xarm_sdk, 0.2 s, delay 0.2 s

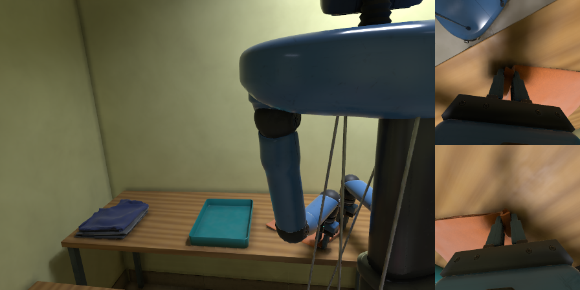R 474 -237 17, 11 9 -99, -81 -56 -14, 19. L 362 -77 17, 13 7 -99, 81 57 14, 19. Base. Camera -578 458 746, 96 -12 -25, -14 -99 -7
right.set_servo_cartesian([474.5, -236.9, 16.8, -171.7, 0.8, -55.2])
right.set_gripper_position(168)
left.set_servo_cartesian([361.7, -76.9, 16.6, 171.8, 1.1, 124.8])
left.set_gripper_position(174)
base.move(0.0, 0.0, 0.0)

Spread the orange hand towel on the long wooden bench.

right.set_servo_cartesian([476.6, -235.6, 13.7, -171.9, 1.0, -55.2])
right.set_gripper_position(86)
left.set_servo_cartesian([363.9, -74.5, 13.8, 171.8, 0.7, 124.8])
left.set_gripper_position(71)
base.move(-0.1, 0.0, 0.0)
